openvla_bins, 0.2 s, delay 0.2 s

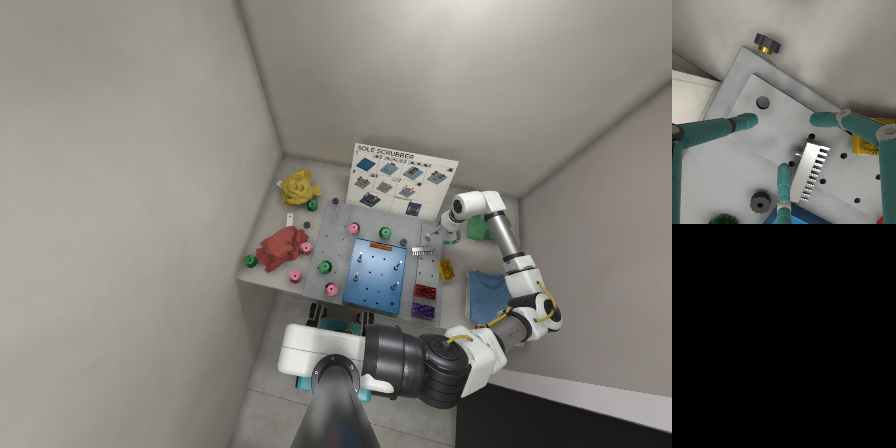R 433 53 1141, 1 40 92, -19 90 -39, 64, tips 0 -38 199, 33 19 200, -33 19 199. Base. Camera 1919, -1 -40 -92

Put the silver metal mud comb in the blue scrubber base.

120 137 123 128 125 120 94 128 128 128 128 128 128 128 128 128 128 128 128
